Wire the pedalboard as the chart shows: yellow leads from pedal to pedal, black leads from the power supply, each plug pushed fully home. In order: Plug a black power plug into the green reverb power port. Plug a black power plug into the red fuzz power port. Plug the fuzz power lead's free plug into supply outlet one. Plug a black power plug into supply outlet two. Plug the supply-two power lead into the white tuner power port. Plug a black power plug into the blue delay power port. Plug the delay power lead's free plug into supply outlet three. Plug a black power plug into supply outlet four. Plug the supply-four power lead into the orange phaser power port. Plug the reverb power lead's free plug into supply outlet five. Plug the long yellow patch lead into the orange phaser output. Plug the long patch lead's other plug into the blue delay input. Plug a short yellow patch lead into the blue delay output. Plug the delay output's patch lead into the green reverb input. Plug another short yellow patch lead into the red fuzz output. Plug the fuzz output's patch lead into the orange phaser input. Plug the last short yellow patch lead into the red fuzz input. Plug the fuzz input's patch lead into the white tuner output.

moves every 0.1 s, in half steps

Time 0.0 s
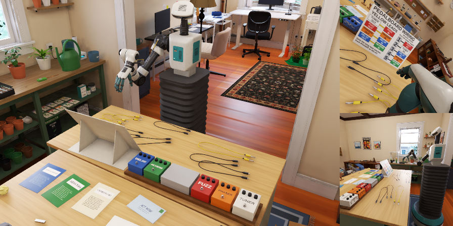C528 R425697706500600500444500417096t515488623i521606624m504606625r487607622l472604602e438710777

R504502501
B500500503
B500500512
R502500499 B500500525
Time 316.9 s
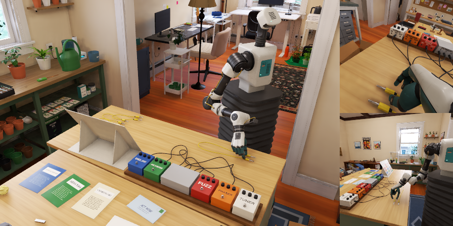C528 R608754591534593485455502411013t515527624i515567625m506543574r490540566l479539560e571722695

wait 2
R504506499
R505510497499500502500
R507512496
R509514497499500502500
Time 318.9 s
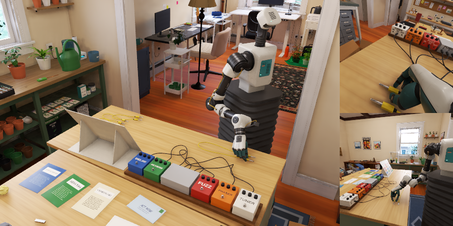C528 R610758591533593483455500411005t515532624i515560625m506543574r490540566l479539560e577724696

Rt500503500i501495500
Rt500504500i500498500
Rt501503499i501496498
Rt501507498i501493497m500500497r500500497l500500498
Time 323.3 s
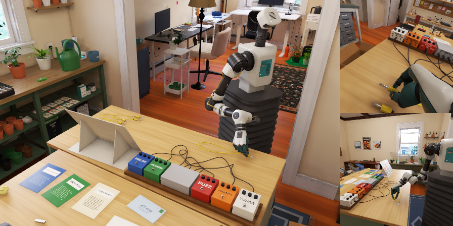C528 R610751591533593483455500411001t516536624i516558626m507545562r490543556l478542551e575723694

R502520499
R502528501
R502526501
R502518501
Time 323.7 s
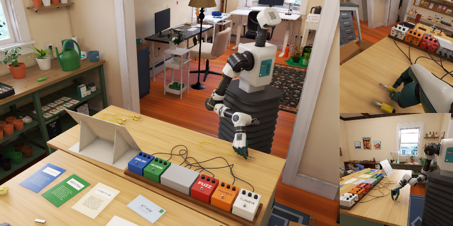C528 R610755591533593483455500411001t516536624i516558626m507545562r490543556l478542551e576723695

hold
Rt502514495i503484494
hold
hold
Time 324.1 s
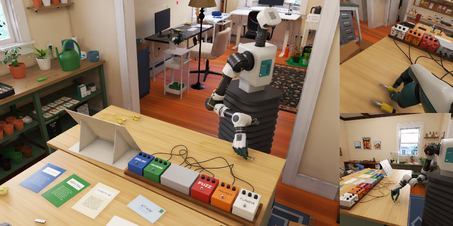C528 R610756591533593483455500411001t517536624i516558626m507545562r490543556l478542551e576723695

hold
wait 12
Rt500514495
hold
hold
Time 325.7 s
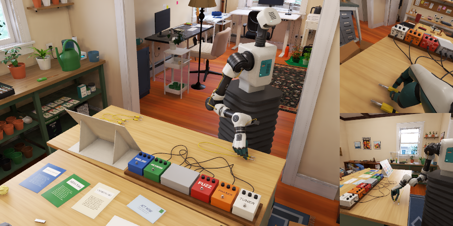C528 R610756591533593483455500411000t516536624i516558626m507545562r490543556l478542551e576723695

hold
hold
hold
hold
R501494498
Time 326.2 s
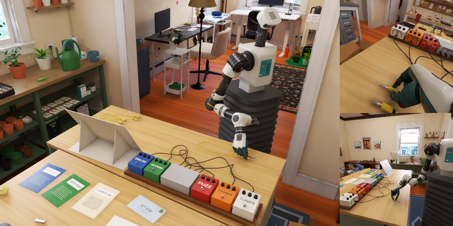C528 R610756591533593483455500411000t515536624i516558626m507545562r490543556l478542551e576723695

R499484496
R494466492
R487456488500504500500
R474454484500510500500
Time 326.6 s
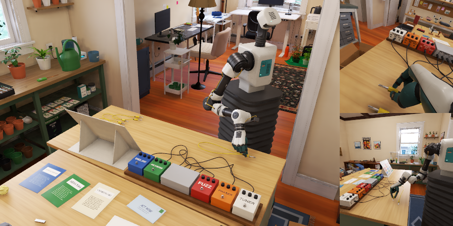C528 R609750589533593483454500411000t515536624i516558626m507545562r490543556l478542551e572722692

R462464480500518500500
R452480479500528500500
R448492480499534498500
R444498479499536498500
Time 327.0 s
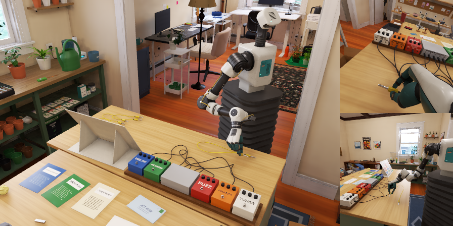C528 R598744585531592476438500422000t515536624i516558626m507545562r490543556l478542551e561717686

R442498478499536498500t502514495
R442498476498536499500
R442500476498538499500
R442498476499538498500
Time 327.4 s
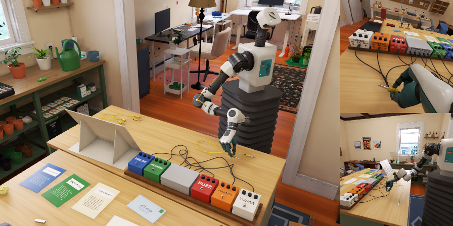C528 R586744580525591468420501440000t515536624i516558626m507545562r490543556l478542551e553712680

R444498477501536498500
R444498477501536498500
R444500477498536499500
R442500476498538499500
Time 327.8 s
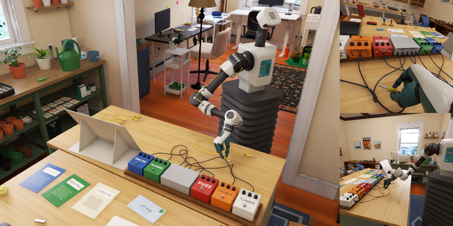C528 R574743575518591462408502461000t515536624i516558626m507545562r490543556l478542551e548707673

R442498476498536499500
R450498479499534498500
R457498483501528498500
R471500487500520500500
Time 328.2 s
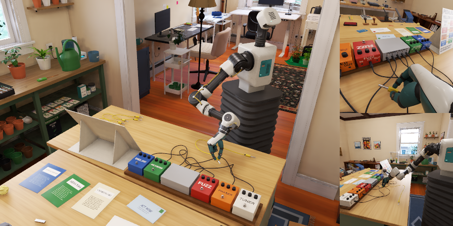C528 R563743571511590459402504481000t515536624i516558626m507545562r490543556l478542551e545703668

R482500490500514500500
R495502496
hold
hold
hold
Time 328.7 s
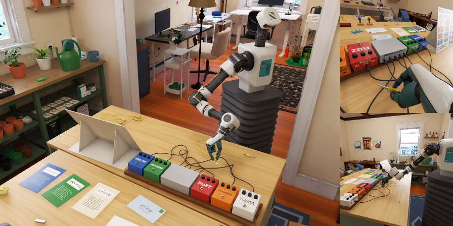C528 R561742570509590458401504486000t515536624i516558626m507545562r490543556l478542551e545703666

Rt503514495 B503502500
B512508500
B523516500
B534524499
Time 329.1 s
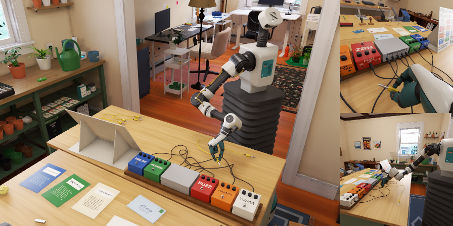C528 R567742567510590458401504486000t516536624i516558626m507545562r490543556l478542551e550703663

B541529499
B543530500
B541528500
B534524500
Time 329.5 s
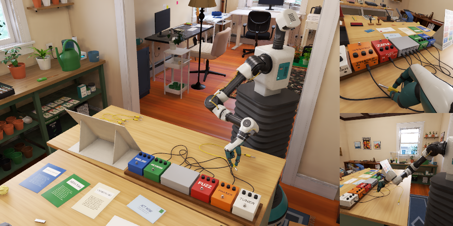C528 R587742556509590458401503486000t516536624i516557626m507545562r490543556l478542551e568703653

B523516499
hold
hold
hold
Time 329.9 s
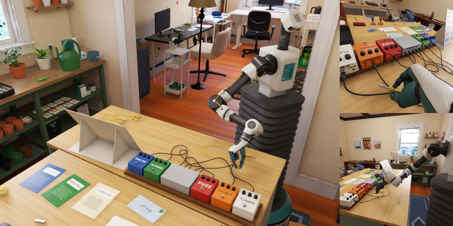C528 R590743554509590458401503486000t516536624i516557626m507545562r490543556l478542551e572701650

hold
hold
hold
hold
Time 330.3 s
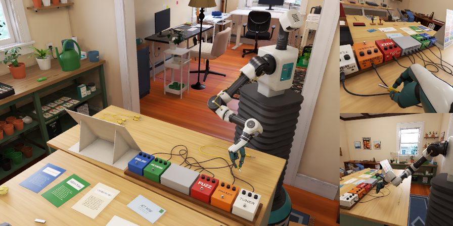C528 R590742554509590458401504486000t516536624i516557626m507545562r490543556l478542551e573703650

hold
hold
R499502498500504500500
R499504496500508500500
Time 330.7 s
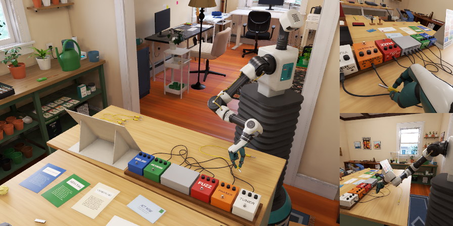C528 R589742554509590458401504487000t516536624i516557626m507545562r490543556l478542551e574703650

R495506488502514499500
R488508484504520499500
R482510478504528499500
R480512475504532499500
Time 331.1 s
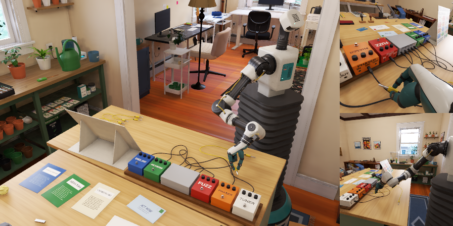C528 R586744551505591459400505499000t516536624i516557626m507545562r490543556l478542551e580707646

R479512473504534499500
R480510475504534499500
R478510475504534499500
R478510475504534499500
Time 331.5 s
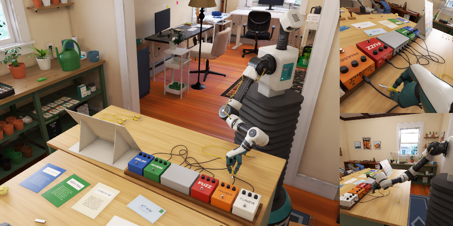C528 R581746545495593462403506525000t516536624i516557626m507545562r490543556l478542551e590711637

R477512472504534499500
R479512473504534499500
R480512471502530499500
R481512473501526498500
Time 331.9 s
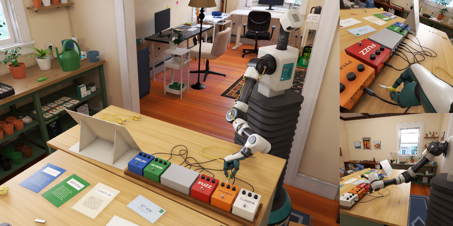C528 R576748540489594467411506546000t516536624i516557626m507545562r490543556l478542551e599711626

R485508479499518498500
R491506487499512498500
R497502495
hold
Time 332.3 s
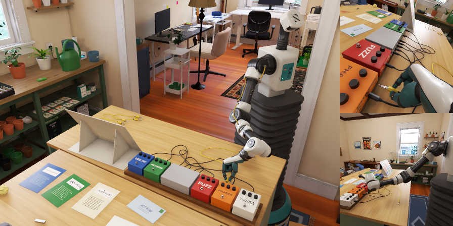C528 R574749537488594467415507552000t516536624i516557626m507545562r490543556l478542551e602709620

hold
hold
Rt501513495i502483493
R499500502
hold
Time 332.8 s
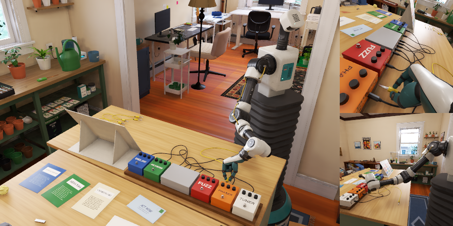C528 R574749537488594467415507552001t515535624i516557625m507545562r490543556l478542551e602709620

R499500502
hold
Rt502515495i503485494
hold
hold
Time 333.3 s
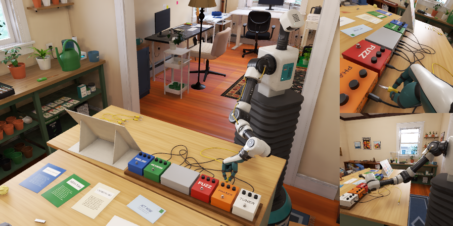C528 R574749537488594467415507552001t515535624i517557625m507545562r490543556l478542551e602709620

R500500500
R501500498499502502500
R499502496498504501500
R499502496
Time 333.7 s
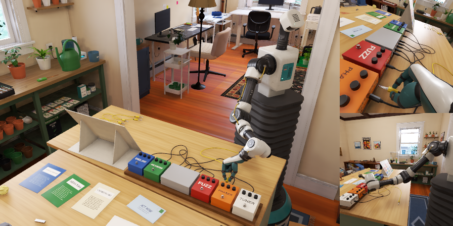C528 R574749536487593467416507553001t515535624i517556625m507545562r490543556l478542551e603709620

R497502495
R497500495
R497500495
R499500496
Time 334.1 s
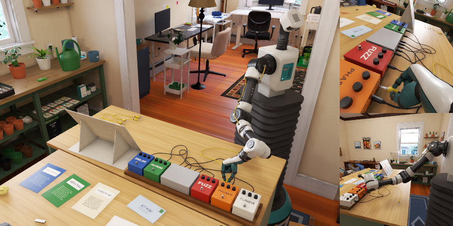C528 R573749535487593467416507553001t515535624i517556625m507545562r490543556l478542551e604708619

R499500498
R499500498
R497500497
R497500495
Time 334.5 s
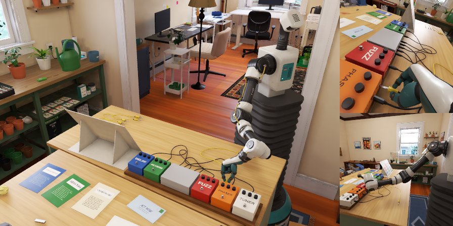C528 R572749534487593466416507553001t516535624i517557625m507545562r490543556l478542551e604708618

hold
hold
hold
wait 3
R500500500
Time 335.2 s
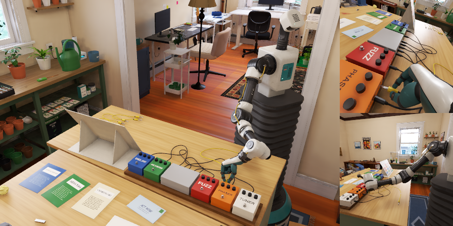C528 R572749534487593466416507553001t516535624i517557625m507545562r490543556l478542551e604707617

R497500497t503515495
R497502495
R496502493
R498500491
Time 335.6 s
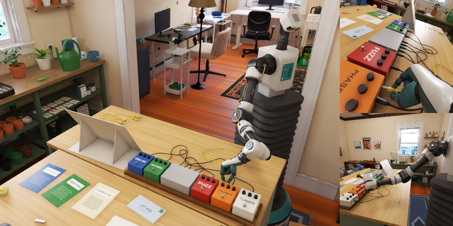C528 R571750532487593467416507553001t516535624i517557625m507545562r490543556l478542551e605707616

R496500493
R496500493
R494502492
R497500491
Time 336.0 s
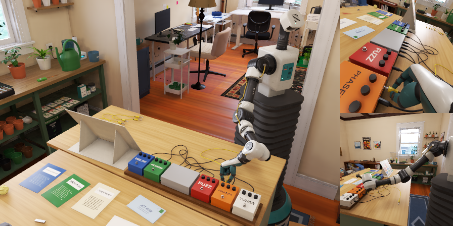C528 R571750531487593467416507553001t515535624i517557625m507545562r490543556l478542551e606706614

R496500493
R496500493
hold
hold
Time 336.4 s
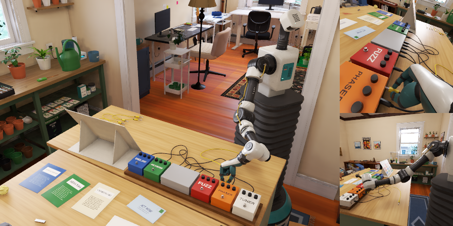C528 R570749530487593467416507553000t514535624i517556625m507545562r490543556l478542551e606705613

Rt506515495
hold
hold
R500502500t503507498i501493498
R502502501t499500500i500501500
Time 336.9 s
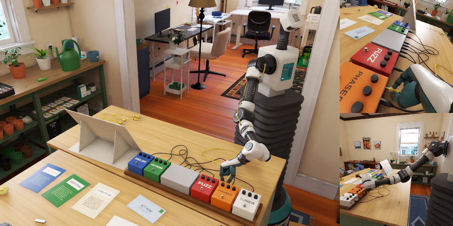C528 R570749530487593467416507553000t515535624i517556625m507545562r490543556l478542551e606705613

R503504503t499498500i500503500
R505506506t499496500i499504500
R506508508
R506506508
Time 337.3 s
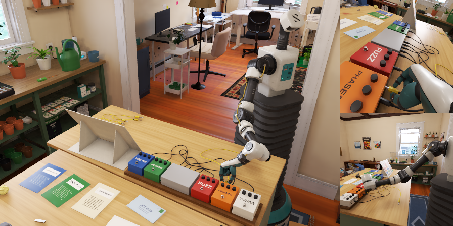C528 R571750531487593466416507553006t514532624i516560625m507545562r490543556l478542551e606706614

Rt501500500
Ri500502500m500500502r500499502l500499501
Rm500499507r500500504l501498505
Ri499502500m500499505r500499504l500498504
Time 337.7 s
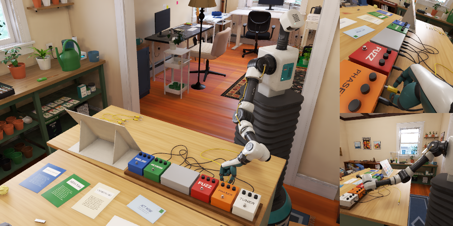C528 R571750531487593466416507553007t515532624i516562625m507544565r490542558l478541552e606706615

Rt500499500m500499507r500498506l501498504
Rt500504500i500495500m500500507r500498507l500499505
hold
hold
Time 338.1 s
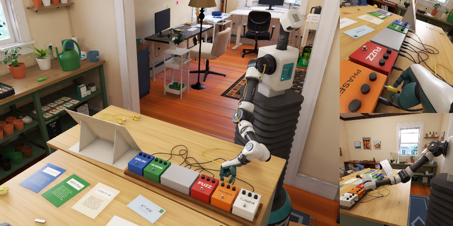C528 R571750531487593466416507553003t515533624i516560626m507543574r490540566l479539559e606706615

Rt501500500
Rt501509497i502489496m500500499r500500498l500500499
Rt502518493i503481492m500500497r500500497l501500497
Rt503525490i505476489
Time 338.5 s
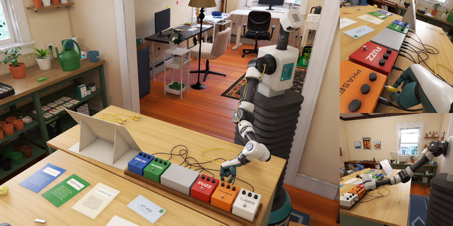C528 R571750531487593466416507553002t515534624i516558625m507544573r490541565l479539558e606706615

Rm500500497r500500497l501501497
Rm500500497r500500497
Rm500500497l500500498
Rm500500497r500500497l500500498
hold
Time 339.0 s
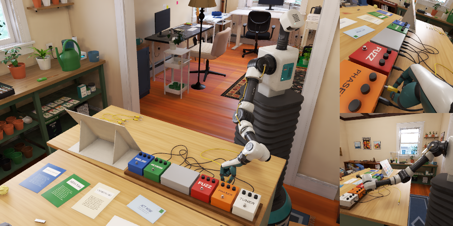C528 R571750531487593466416507553001t515535624i516557625m507544568r490540560l479540554e606706615

Rm500500497r500500497l500501498
hold
R500500500
R499500498m500500497r500501498l500501498
R497500495
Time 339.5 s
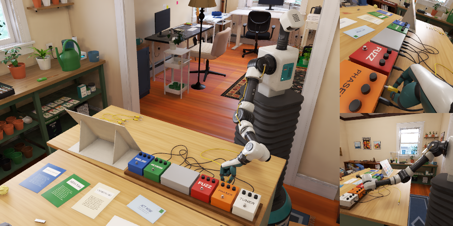C528 R571750531487593467416507553001t515535624i516558625m507544565r490541558l479541552e606706614

R497498495
R496498493m500501499r499501499
R496500493
R495500490
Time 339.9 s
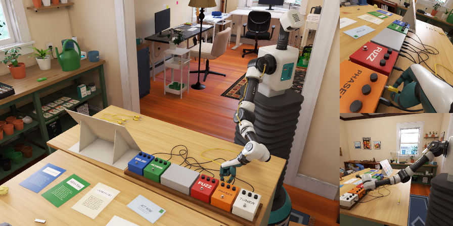C528 R571750531487594467416507553001t513535623i516558625m507545563r490542556l478542551e607705613

R495500488
R493498488
R493500488
R494500486
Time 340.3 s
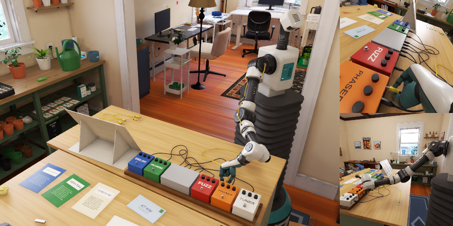C528 R570750530487594467416507554001t511535623i516558625m507545563r490542556l478542551e607704612

R494500486t508523491r500501500
hold
hold
hold
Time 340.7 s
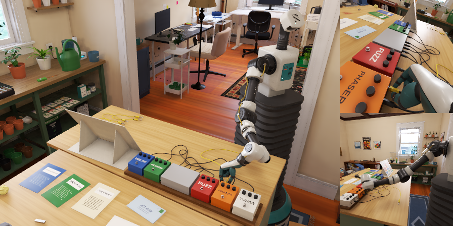C528 R570750529487594467416507554001t512535623i516558625m507545563r490543556l478542551e608704611

hold
R498500493t509527488i505473487
Rt509531485i506470484
R498498493t510531485i507469484
R498498493i506469483
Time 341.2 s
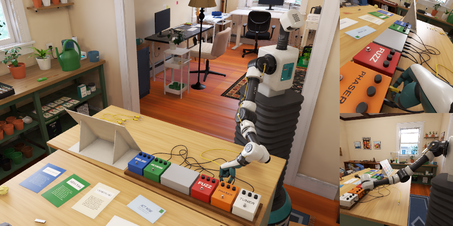C528 R569750528487593467416507554001t512536623i516558625m507545563r490543556l478542551e608703611

R497498491
hold
R497500491
hold
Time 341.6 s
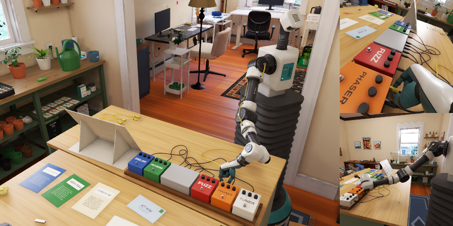C528 R569750528487594467416507554000t513536623i516558625m507545563r490543556l478542551e609703610

hold
hold
hold
R497498495t510524490i505475489m500500499r500501499
R499498498t510517494i503482493
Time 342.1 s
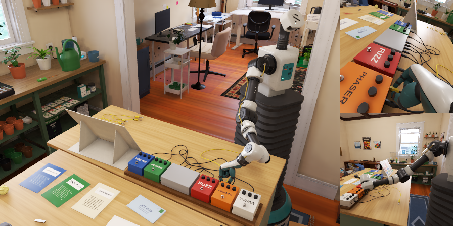C528 R569750528487594467416507553001t513536623i516558625m507545563r490543556l478542551e609703610

R500498500t509513496i502486495
Rt509510497i502489496
R501500502t507508498i501492497
R503500505t504506499i501493498
